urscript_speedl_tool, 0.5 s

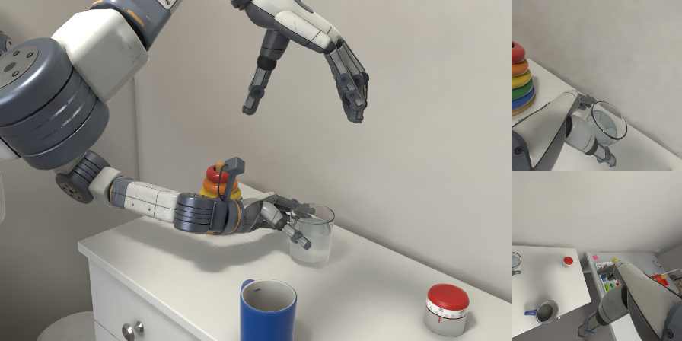R 59 203 657, 0 100 0, 100 0 1, 96, tips 15 -12 123, 21 106 124, 4 106 125, -13 107 122, -28 104 102. L 108 521 947, 91 40 -12, -13 0 -99, 96, tips 15 12 123, 21 -106 124, 4 -106 125, -13 -107 122, -28 -104 102. Camera 1383, 1 40 92, 100 -3 0

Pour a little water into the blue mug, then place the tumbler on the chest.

speedl(in_tool([0.000, 0.000, 0.000, 0.00, 0.00, 0.00]), a=5) # right
rq_move(0) # right
set_thumb([0.000, 0.000, 0.000]) # right
set_index([0.000, 0.000, 0.000]) # right
set_middle([0.000, 0.000, 0.000]) # right
set_ring([0.000, 0.000, 0.000]) # right
set_little([0.000, 0.000, 0.000]) # right
speedl(in_tool([0.001, 0.001, 0.028, 0.00, -0.01, 0.01]), a=5) # left
rq_move(0) # left
set_thumb([0.000, -0.004, 0.001]) # left
set_index([0.000, 0.005, 0.001]) # left
set_middle([0.000, 0.005, 0.000]) # left
set_ring([0.000, 0.005, 0.000]) # left
set_little([0.000, 0.003, 0.002]) # left
